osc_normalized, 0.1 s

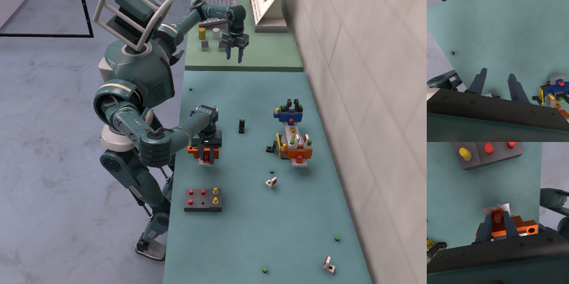R 339 -159 93, 0 1 -100, -97 -25 0, 25. L 336 338 228, 1 0 -100, 96 -28 1, 47. Base. Camera 581 -1073 1110, -16 69 -70, 97 24 2

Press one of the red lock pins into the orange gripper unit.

[0.000, 0.000, 0.000, 0.000, 0.000, 0.000, 0.46, 0.000, 0.000, 0.000, 0.000, 0.000, 0.000, 0.15, 0.000, 0.000, 0.000]
